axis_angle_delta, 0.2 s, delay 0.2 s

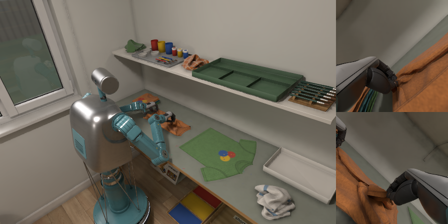R 541 -124 877, 49 3 -87, 87 6 49, 0, tips 16 45 122, 21 55 125, 5 54 125. L 609 157 829, 46 0 -89, -89 0 -46, 0, tips 17 -43 122, 21 -57 126, 5 -55 124. Base. Camera -424 -1249 1875, 54 66 -52, 73 -68 -9

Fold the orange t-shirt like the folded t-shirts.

right position: 1.8 -0.1 4.1; rotation: -0.03 1.00 0.01 2.8; thumb: 0.5 3.2 -1.9; index: -0.1 -2.5 -1.3; middle: 0.0 -1.2 -0.7
left position: 0.0 0.0 -0.1; thumb: 0.4 -3.3 -2.0; index: -0.2 2.8 -1.4; middle: 0.0 1.2 -0.6
base: 0.0 0.0 0.0
